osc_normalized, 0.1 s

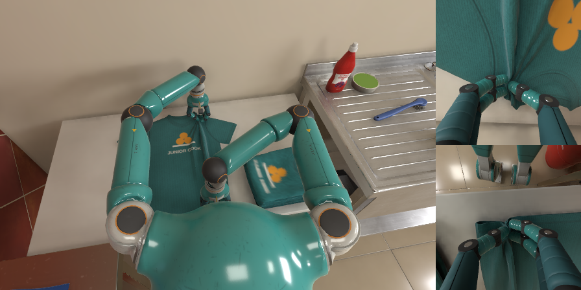R 253 42 16, 0 0 -100, -17 98 0, 0, tips 0 -7 142, 12 9 144, -12 8 144. L 665 119 15, 0 0 -100, -17 98 0, 0, tips 0 8 143, 12 -8 144, -12 -8 144. Base. Camera -106 32 842, 60 0 -80, 1 -100 0

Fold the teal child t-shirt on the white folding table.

[0.000, 0.000, 0.000, 0.000, 0.000, 0.000, 1.00, 0.000, 0.000, 0.000, 0.000, 0.000, 0.000, 0.000, 0.000, 0.000, 0.000, 0.000, 0.000, 0.000, 0.000, 0.000, 1.00, 0.000, 0.000, 0.000, 0.000, 0.000, 0.000, 0.000, 0.000, 0.000, 0.000, 0.000, 0.000]
